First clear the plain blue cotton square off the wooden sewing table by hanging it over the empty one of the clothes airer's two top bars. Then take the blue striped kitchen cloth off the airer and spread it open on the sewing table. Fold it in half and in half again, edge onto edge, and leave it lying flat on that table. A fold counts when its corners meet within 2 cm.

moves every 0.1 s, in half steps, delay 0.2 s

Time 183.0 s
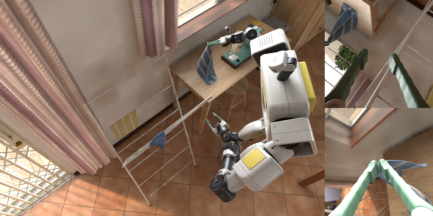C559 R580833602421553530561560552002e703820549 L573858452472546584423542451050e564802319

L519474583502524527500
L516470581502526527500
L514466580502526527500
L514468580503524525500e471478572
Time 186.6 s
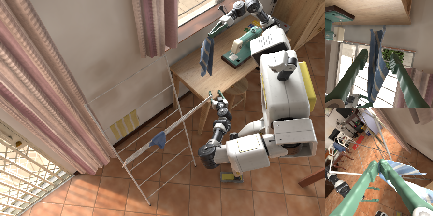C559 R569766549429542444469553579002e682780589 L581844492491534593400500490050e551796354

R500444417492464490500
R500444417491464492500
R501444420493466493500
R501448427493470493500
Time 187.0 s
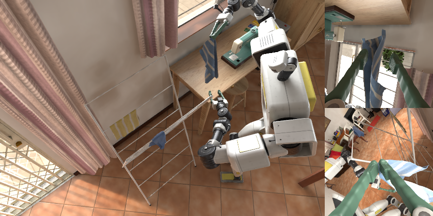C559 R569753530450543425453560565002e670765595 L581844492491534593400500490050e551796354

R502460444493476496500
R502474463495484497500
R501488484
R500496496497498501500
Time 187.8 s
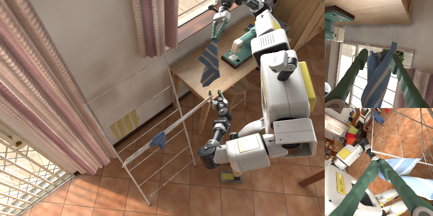C559 R569744517467540415445565552002e661753597 L581844492491534593400500490050e551796354

hold
hold
hold
hold
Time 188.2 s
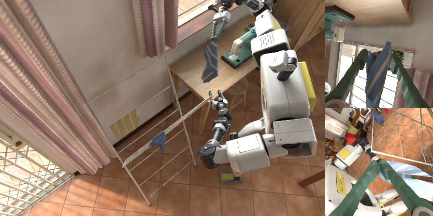C559 R569744517467541415444565552002e661753597 L581844492491534593400500490050e551796354

hold
hold
hold
hold
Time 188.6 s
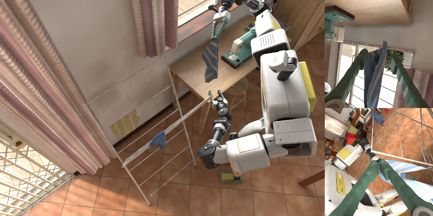C559 R569744517467541415444565552002e661753597 L581844492491534593400500490050e551796354

hold
hold
hold
hold
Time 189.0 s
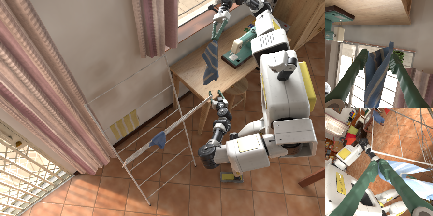C559 R569744517467541415444565552002e661753597 L581844492491534593400500490050e551796354

hold
hold
hold
hold
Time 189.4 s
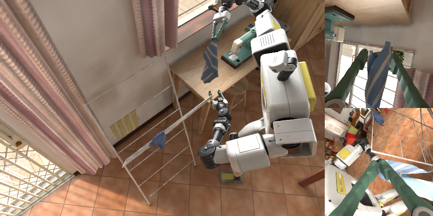C559 R569744517467541415444565552002e661753597 L581844492491534593400500490050e551796354

hold
hold
hold
hold
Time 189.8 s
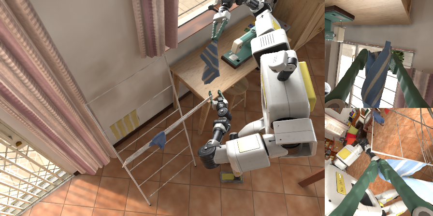C559 R569744517467541415444565552002e661753597 L581844492491534593400500490050e551796354

hold
hold
hold
hold
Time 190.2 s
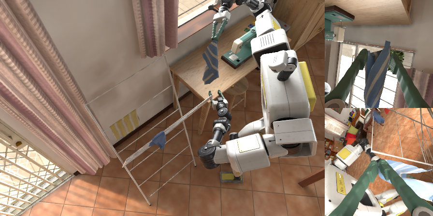C559 R569744517467540415444565552002e661753597 L581844492491534593400500490050e551796354

hold
hold
hold
hold
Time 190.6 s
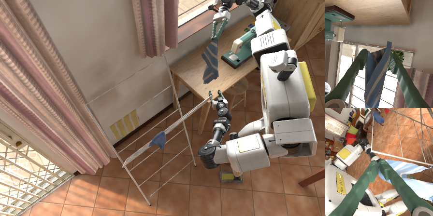C559 R569744517467541415445565552002e661753597 L581844492491534593400500490050e551796354

hold
hold
hold
hold
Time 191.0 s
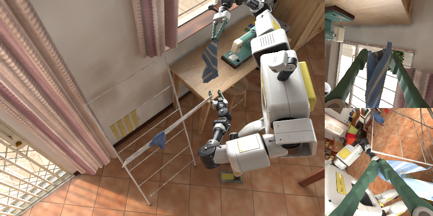C559 R569744517467541415444565552002e661753597 L581844492491534593400500490050e551796354

hold
hold
hold
hold
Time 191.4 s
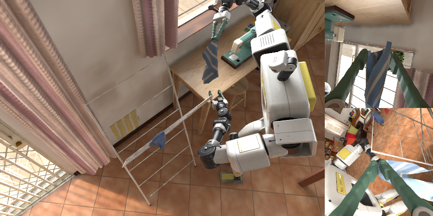C559 R569744517467541415444565552002e661753597 L581844492491534593400500490050e551796354

hold
hold
hold
hold
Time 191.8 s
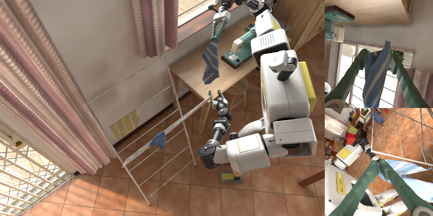C559 R569744517467541415444565552002e661753597 L581844492491534593400500490050e551796354

hold
hold
hold
hold
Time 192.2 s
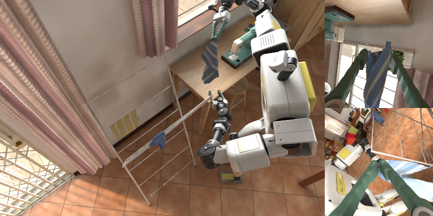C559 R569744517467540415444565552002e661753597 L581844492491534593400500490050e551796354

hold
hold
hold
hold
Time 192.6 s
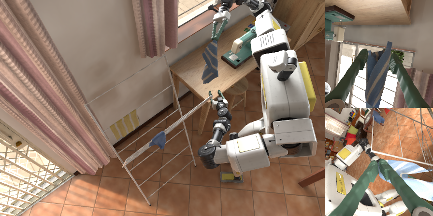C559 R569744517467541415444565552002e661753597 L581844492491534593400500490050e551796354

hold
hold
hold
hold
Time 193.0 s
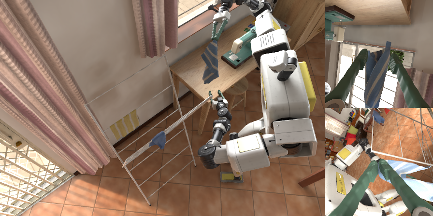C559 R569744517467541415444565552002e661753597 L581844492491534593400500490050e551796354

hold
hold
hold
hold
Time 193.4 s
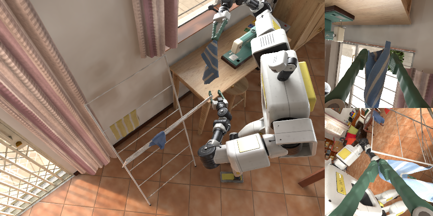C559 R569744517467540415444565552002e661753597 L581844492491534593400500490050e551796354

hold
hold
hold
hold
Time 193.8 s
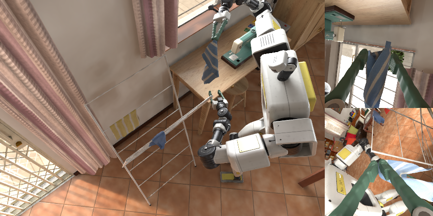C559 R569744517467541415444565552002e661753597 L581844492491534593400500490050e551796354

hold
hold
hold
hold
